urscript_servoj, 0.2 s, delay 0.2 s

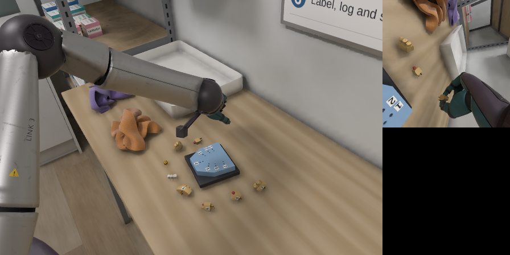R joints -35 52 -42 89 -74 -42 29, 699 130 53, 56 -19 -81, 31 95 -1, 4, tips 15 34 124, 16 59 125, 7 45 64, -10 41 58, -22 41 53. Torso joints 678. Camera 134 -365 604, 53 60 -60, 68 -72 -12
servoj([-0.6027, 0.9034, -0.7374, 1.5502, -1.2937, -0.7389, 0.5065])
rq_move(246)
set_thumb([0.015, 0.034, 0.124])
set_index([0.016, 0.059, 0.125])
set_middle([0.007, 0.045, 0.064])
set_ring([-0.010, 0.041, 0.058])
set_little([-0.022, 0.041, 0.053])
set_torso([0.678])

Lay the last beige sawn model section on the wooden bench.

servoj([-0.6351, 0.9297, -0.6971, 1.6592, -1.0864, -0.7195, 0.2840])
rq_move(255)
set_thumb([0.015, 0.040, 0.122])
set_index([0.017, 0.053, 0.123])
set_little([-0.021, 0.041, 0.053])
